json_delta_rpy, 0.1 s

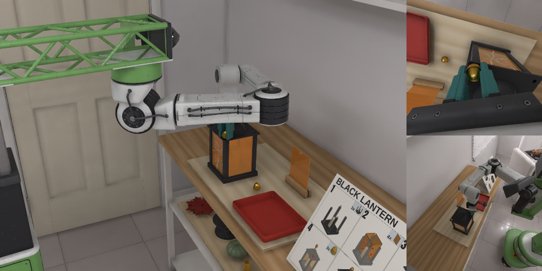R 699 142 216, 0 0 -100, -35 94 0, 24. Base. Camera -63 -1167 949, 41 80 -44, 89 -46 -1

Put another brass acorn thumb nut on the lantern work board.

{"arm": {"position": {"x": -0.1, "y": 0.1, "z": 1.1}, "rotation": {"roll": 0.0, "pitch": 0.0, "yaw": 11.4}, "grip": 0.00}}
